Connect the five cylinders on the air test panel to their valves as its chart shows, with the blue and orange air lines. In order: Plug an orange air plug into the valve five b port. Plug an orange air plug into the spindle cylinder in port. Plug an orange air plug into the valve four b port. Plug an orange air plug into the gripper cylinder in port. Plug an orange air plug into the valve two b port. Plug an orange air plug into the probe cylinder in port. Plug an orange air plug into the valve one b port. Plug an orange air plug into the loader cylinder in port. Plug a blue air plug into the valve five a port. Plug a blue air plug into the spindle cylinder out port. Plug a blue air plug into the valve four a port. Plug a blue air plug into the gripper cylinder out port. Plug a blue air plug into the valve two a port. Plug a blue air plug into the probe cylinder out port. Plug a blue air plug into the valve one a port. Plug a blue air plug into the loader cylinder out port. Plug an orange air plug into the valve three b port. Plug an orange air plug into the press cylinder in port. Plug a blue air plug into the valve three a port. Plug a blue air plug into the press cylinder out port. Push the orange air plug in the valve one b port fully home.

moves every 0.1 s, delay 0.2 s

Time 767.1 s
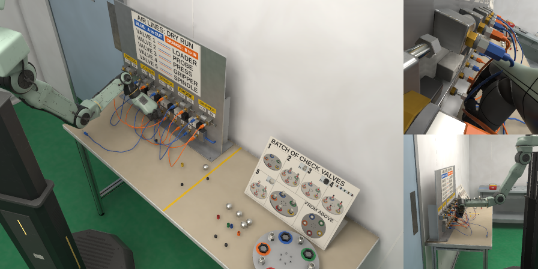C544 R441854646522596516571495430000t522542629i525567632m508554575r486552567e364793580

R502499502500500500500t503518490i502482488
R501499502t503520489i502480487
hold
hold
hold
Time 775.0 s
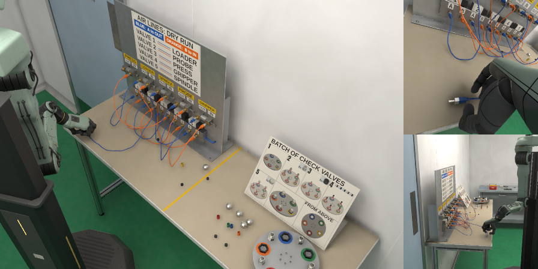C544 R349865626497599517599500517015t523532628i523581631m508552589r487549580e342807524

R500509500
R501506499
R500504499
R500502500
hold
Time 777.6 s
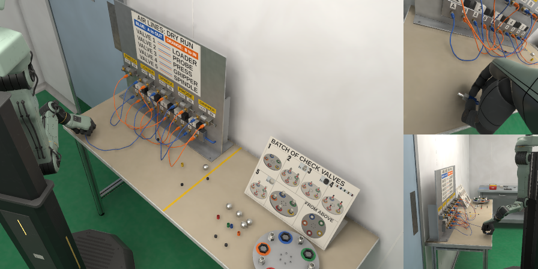C544 R350863627496598518598501518000t523542628i524568631m509552578r486550570e342807523

hold
hold
R500490501
R501479502
R502472505500502500500
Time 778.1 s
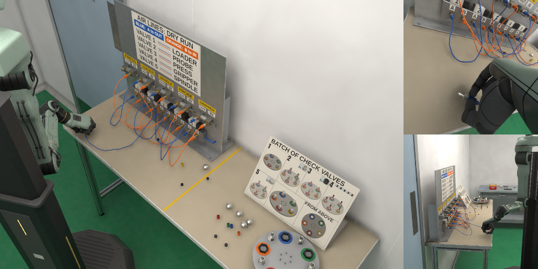C544 R350861627496598518598501517000t523542628i524568631m508553576r486551568e342807523

R504467509500503501500t501508496i502491495m500501500r500501499
R505461513499503501500t501510496i502489494
R507456515499503501500t502512494i503488492
R508454517499503500500t502513493i503486491
R508455520500502500500t502515492i503484490
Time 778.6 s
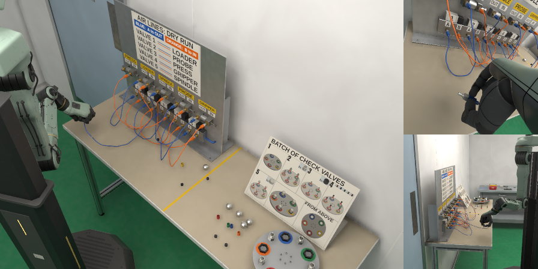C544 R353841632495598518599502513000t523542628i525568631m508554576r486552567e340807532

R510460526500502501500t501516492
R513466531499502501500t501518491i502482489
R515473537499503500500t501516492i502483490
R517479542500504500500t501512495i502487493m500500499
R518485544500506501500t501507497i502491495m500500498r500501499
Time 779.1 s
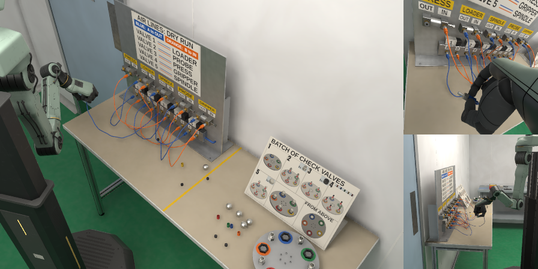C544 R359821647495598517600504508000t523542628i524568631m508554576r486552567e338805555

R518489545500509501500t501509496i502489494m500500499
R518491545501511500500t500511495i501487493r499500500
R518492545501512500500t501513493i502486491m500500501r500499501
R517495542501514500500t501515492i503484490
R516498537501515500500t502517491i504483488
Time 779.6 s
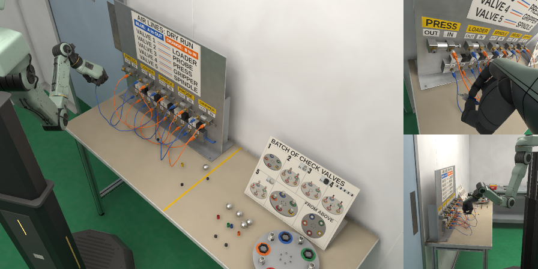C544 R369814672496598517599505491000t523542628i524568631m508554575r486552567e340795583

R515501530501516500500i503482488
R513504523501517500500
R512508518501518500500t502518491
R512510514501518500500
R512511513501517501500
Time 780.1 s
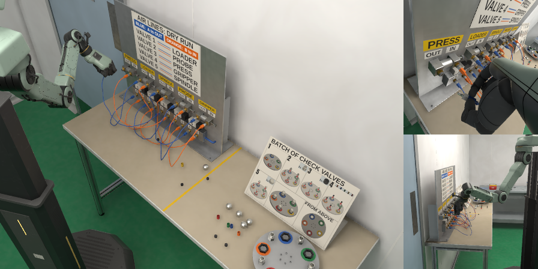C544 R377816688502598518592506460000t524542628i525567631m508554575r486552567e343781603

R511511512501517501500
R510509510501515500500
R508507509500512500500
R507505507500509500500
R506503505501506500500
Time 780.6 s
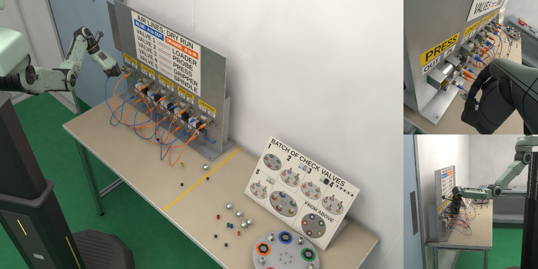C544 R383821694507598518576507435000t524543628i525568631m508554575r486552567e346767616

R504502503501503500500
R501500501500501500500t501513493i502485490
Rt500509496i501489493m500500499r500501499
Rt500507497i500491494
hold
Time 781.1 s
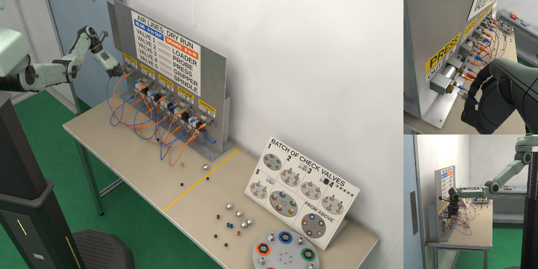C544 R385822696508598518571507430000t524542629i527567631m508554575r486552567e347762619

Rr500500501
hold
hold
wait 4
R501500501
R503500502
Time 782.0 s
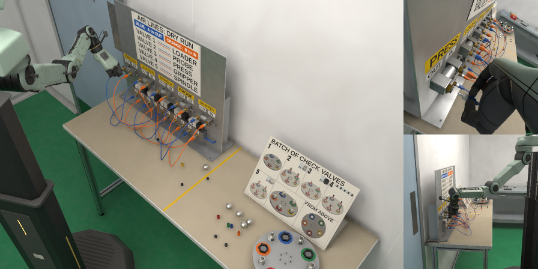C544 R385822696508598518572507430000t523542629i524567631m508554575r486552567e347762619

R504499503500500501500
R504498504
R503499504
R503500504
R503500504
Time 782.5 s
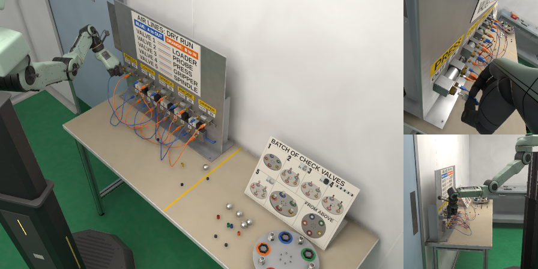C544 R387822698507598517572507430000t523542629i524567631m508554575r486552567e348759621

R503499504501500499500
R502500502
R502500501501500499500t501508496i502490494m500500501
Rt501510495i502489493
R501500501t502512494i503487492
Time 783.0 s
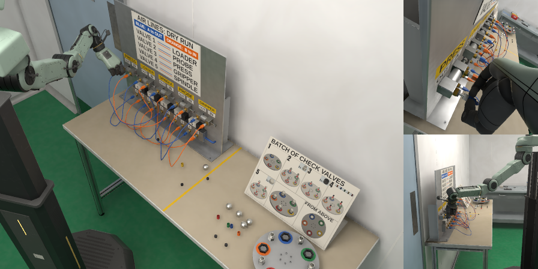C544 R388822699508598518572507431000t523542629i524567631m508554575r486552567e349757622

Rt502514493i503485490
Rt502515493i503484490
Rt502517491i502482488
Ri502482487
hold
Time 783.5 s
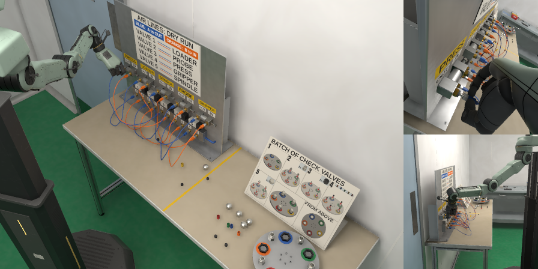C544 R388822699508598519572507431000t523542629i526567631m508554575r486552567e349757622

Rt503516492i504484489
R501500500500499500500t503518491i504482488
R502500502501499499500
R503500504502499498500
R504499505502499498500
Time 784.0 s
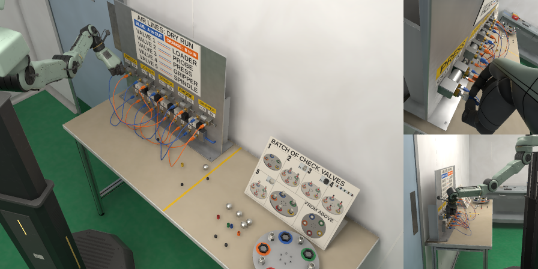C544 R388822699509598519572507431000t522542629i524567631m508554575r486552567e349758621

R505499506
R505498507
R506498508
R506499509
R507498510
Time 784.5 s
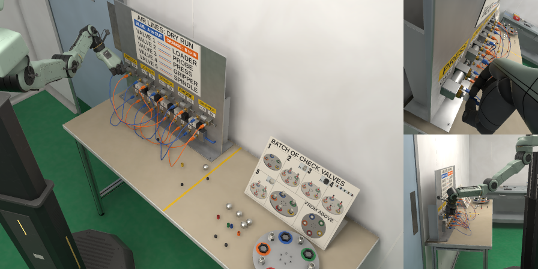C544 R389822700510597520573507432000t521543629i524568631m508554575r486552567e349756622

R507498509501499499500
R501501501500500500500t504517490
hold
hold
hold
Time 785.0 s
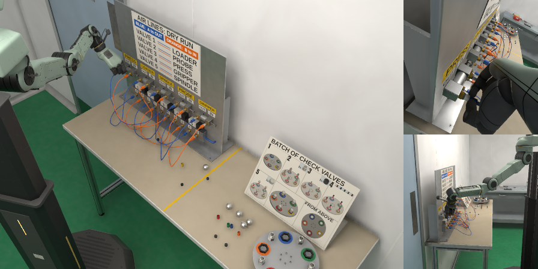C544 R390822701510597520573507432000t521543628i525568631m508554575r486552567e349755623

hold
hold
R500501501
R499501500
hold
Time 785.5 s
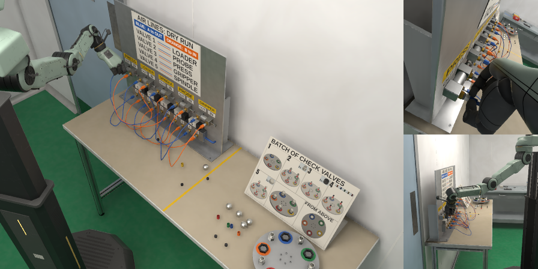C544 R390822701510597520573507432000t521543628i525568631m508554575r486552567e349755623

hold
Rt503513493i503486492
Rt501505498i501495498
Rt499500500i498500500
R500500502t499499500i496500499
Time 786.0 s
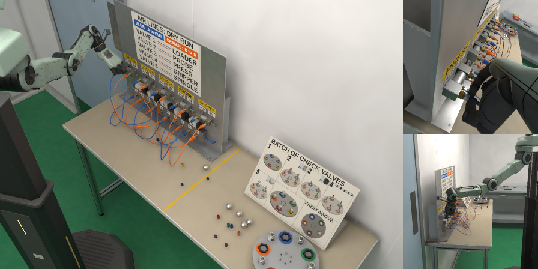C544 R390822701510597520573506431000t522543628i529568632m508554575r486552567e349756623

Rt500498500i499501500
Rt500498500i500501500
Rt500496500i499503500
Rt500495500i499507499m500499504r500498503
Rt501497500m500498508r500499506
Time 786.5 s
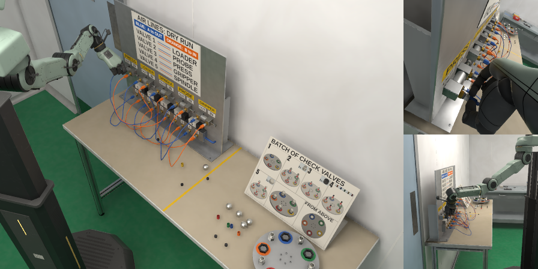C544 R390822701510597520573507432003t521540629i525570632m508554575r486552567e349755623

Rt501500500i500503499m500498509r500499506
R500498499m499499508r500499507
R496494495500498500500i500499500m499500506r500498505
R491491491500497500500i500499500r500498505
R489488488499494500500m500501502
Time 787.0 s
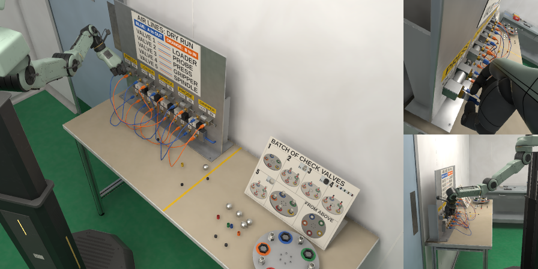C544 R389821701510597520574507433006t522538628i524575631m508552587r486550576e348758621

R489485488498491499500m500501501
R488485487498488498500r500500501
R487487486497485497500t500499500i499501500m500500501
R486490484497483496500t500495500i499505500
R485491484497483496500t500492501i499508500
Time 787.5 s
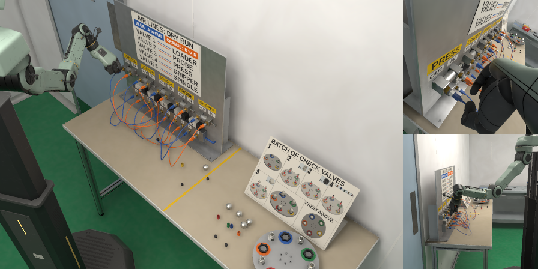C544 R382814694508598519585503448006t522538628i524575631m508553589r486549580e344773610

R483492482497483496500t500490501i499510500
R481491480497483496500t500490500i499510500
R480491478497483495500t500491501i499508501
R479491477497484494500i499505501
R478491477497486494500
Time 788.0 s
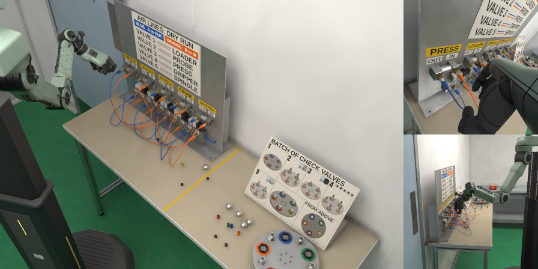C544 R373808683510598518598494479026t522525629i522588631m508552590r486549580e338787596

R477491477498490494500
R480492480498495495500
R484494485498500496500
R491497492
hold
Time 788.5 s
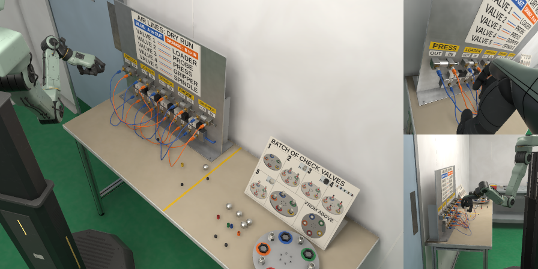C544 R362803672517597516598483494030t522522630i522590632m508552590r486549580e332794585

hold
hold
R508502495501499500500t500500499i500500499
R516505489502499500500t500504499i501496499
R524507483504503500500t500507499i501493499
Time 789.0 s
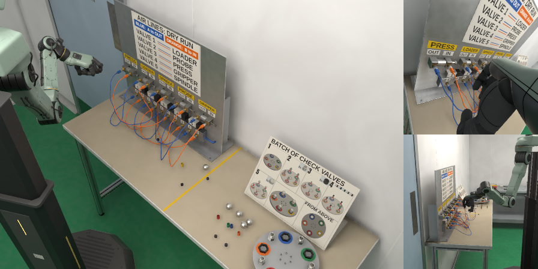C544 R363804670518597516598483494030t522522630i522590631m508552590r486549580e333795583

R530508481505507500500t500510499i501490499
R535510477505510500500t500509500i501489500
R539511475505511499500t500508500i501490500
R541512474506512499500t500506500i500495500
R541514475506513499500t500505500i500496500
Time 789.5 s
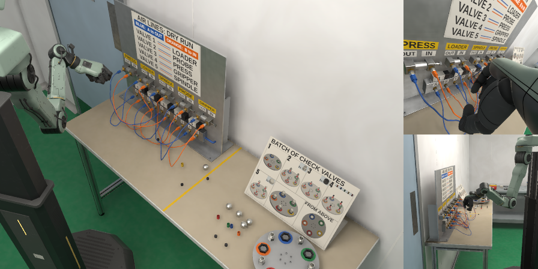C544 R380809659520595522597484480012t522534629i523577631m508552590r486549580e339800573

R541516477506513499500t501498498i501495498m500500499r500500499
R542518481505513498500t500495500i500499500m501500500r500499500
R541521484505513497500t500498500m500500501r500500501
R539526487506512497500t500503501i500501501m500500501r500500501
R532534493506512497500
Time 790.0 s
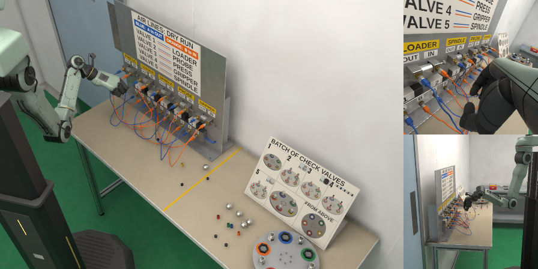C544 R404818648528592527588486455010t522534629i524573630m508552589r486548580e345803564

R522541500505511497500t500503499i500497499m500500499r500500499
R509543511503508498500t500508496i501492496m500500496r500500497
R498541522502505499500t500501500i500501500m500501500r500500499
R488530533m500500501r500500501
R482519539i499505502
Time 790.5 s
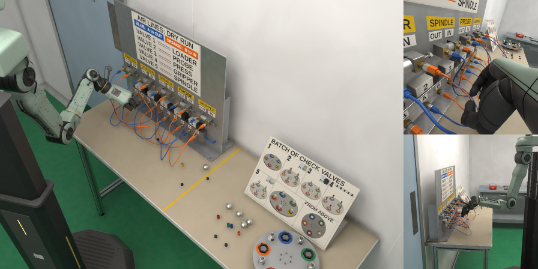C544 R414839651536589529579488439000t522542627i525569628m508552587r486548578e347802567

R486513538500500500500
R495512531
R503511522
R506511514
R505511507
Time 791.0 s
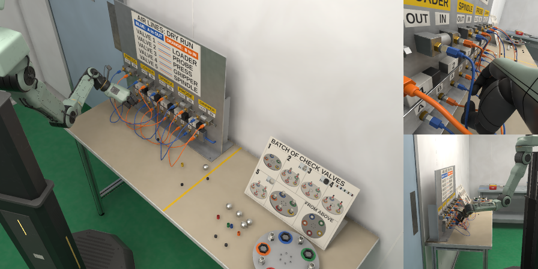C544 R409848669537588528578487439005t522539629i524574630m508552590r486548580e348794584

R503510503
R502510501
R502509502
R502506501t499500500
hold
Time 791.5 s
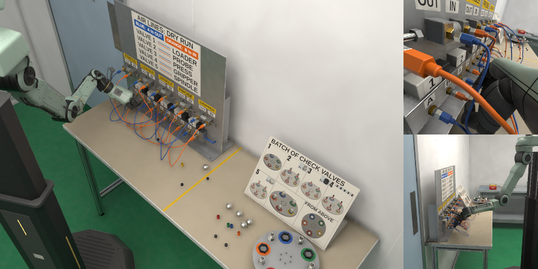C544 R411854671537588529578487439005t522539629i524574630m508552590r486548580e349792587

hold
hold
R501500501
R502500503t500502500i500499500
Rt501505500i501495500
hold
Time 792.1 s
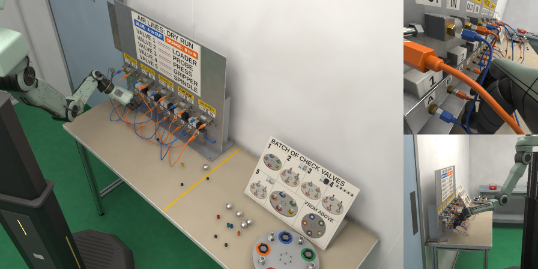C544 R412854672537588529578487439005t522539629i524574630m508552590r486548580e349791588

Rt500504500i500495500
Rt500503500i500495500
Rt500503500i500495500
Rt500504500i501495500
Rt500504500i500501500
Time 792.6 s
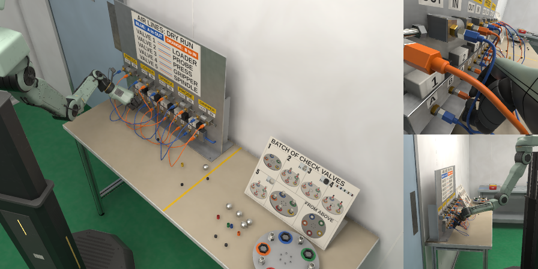C544 R412854672537588529578487439000t522545629i525567631m508552589r486548580e349791588

Rt501504498i501495498m500500499r500500499
Rt501504497m500500498r500500497
Rm500500497
hold
Rm500500498r500500499
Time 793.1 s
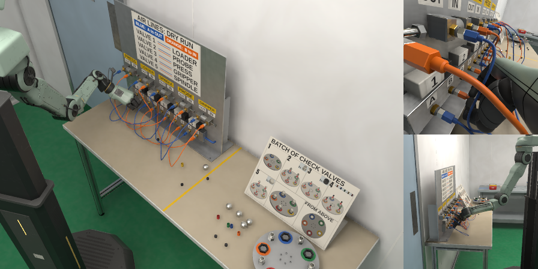C544 R412854672537588529578487439000t522546629i525566631m508552588r486549578e349791588

hold
Rr500500499
hold
R501500502
R502500503
R503499504
R504499506
R505499507
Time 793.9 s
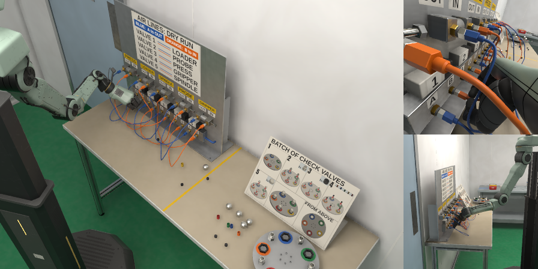C544 R412854672537589529578487439000t522545629i525565631m508552586r486548576e350791589

R506499508
R507498509
R501502502500500500500
R501502502
hold
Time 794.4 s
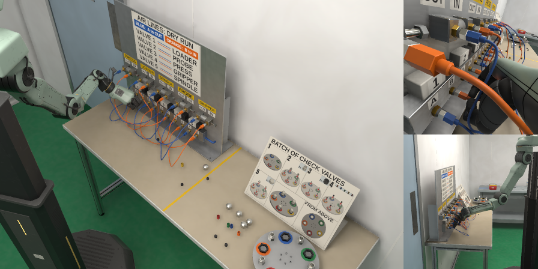C544 R412854672537588529578487439000t522545629i525565631m508552586r486548576e350790589

hold
hold
hold
hold
hold
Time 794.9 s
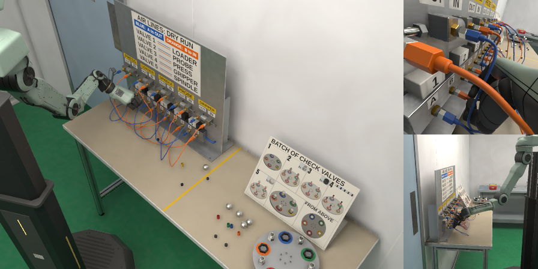C544 R413854672537589528578487439000t521545628i525565631m508552586r486548576e350791589

R501501502
hold
hold
R500501501
hold
R501501501
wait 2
Rt501500499i500501499m500500501r500500501
Rt500496500i499506500m500500503r500500503
Rt501493501i499509500r500500504
Ri499509500m500500503
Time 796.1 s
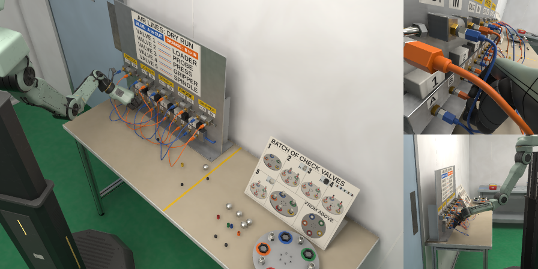C544 R413855672537589528578487439000t522545628i525566630m508552586r486548577e350791589

Rt500494500i499504500r500500501
hold
hold
R499497499
R496490496
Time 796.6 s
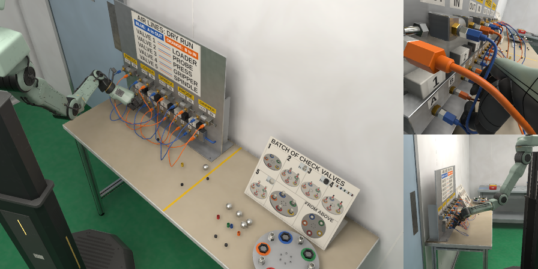C544 R413855672537589528578487439007t522537628i524574631m508552590r486548580e350791589

R492483492
R490479486t500501500
R492477478t500502500
R500478469
R507478464500499500500
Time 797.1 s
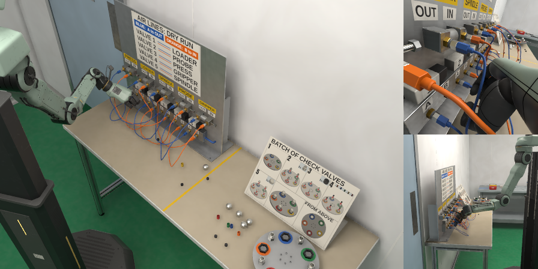C544 R409847668537589529578487439007t522537628i524574631m508552590r486548580e347796580

R509476464500496500500
R507474467499493500500
R501468474499492499500
R493462479500492499500
R484462482500492500500
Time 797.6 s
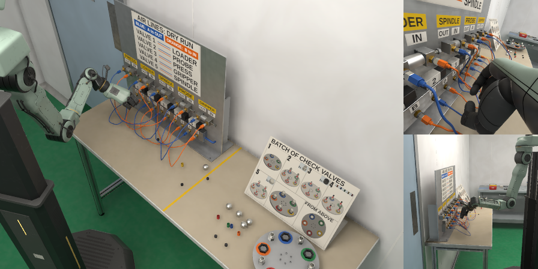C544 R412833649533589531583488445006t522538628i524574631m508552590r486548580e346804561

R477465483500492500500t500497500i500503500
R472468483500492499500t500494500i499506500
R470472483500492500500t500490500i499509500
R472477486500492500500t500490500i499510500
R477482489500494500500t499490501i498511501
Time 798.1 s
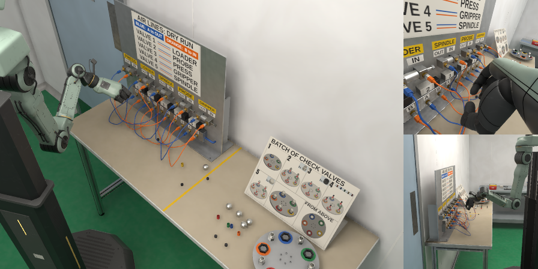C544 R400813639529589537590487459012t522535628i523578631m508552590r486548580e342806550

R483487492499496500500t500492502
R488490494499497501500i499504501
R494495497500498501500t500498501
hold
hold
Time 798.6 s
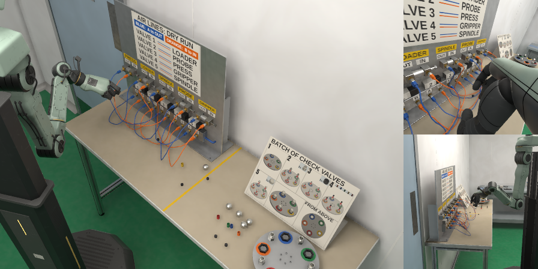C544 R390805634525589539594488467030t522522630i521591632m508552590r486548580e340807546

R500500501
hold
hold
hold
hold
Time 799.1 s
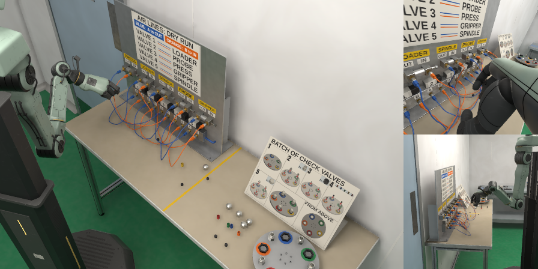C544 R390805635525589539594488468030t522522630i521591632m508552590r486548580e340807546

hold
hold
hold
hold
hold
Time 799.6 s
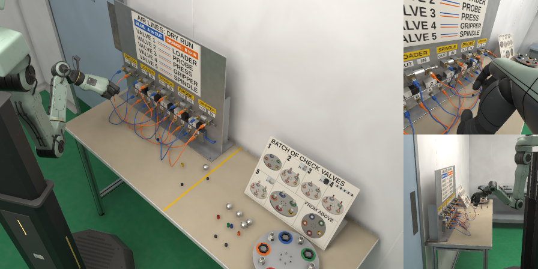C544 R390805635525589539594488468030t522522630i521591632m508552590r486548580e340807546

hold
hold
hold
hold
hold
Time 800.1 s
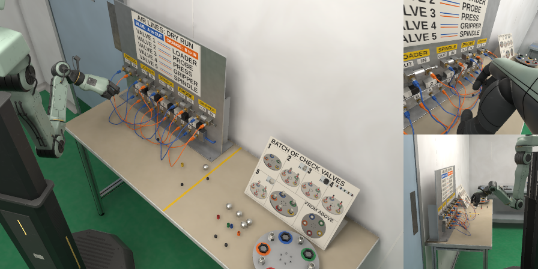C544 R390805635525589539594488468030t522522630i521591632m508552590r486548580e340807546

done
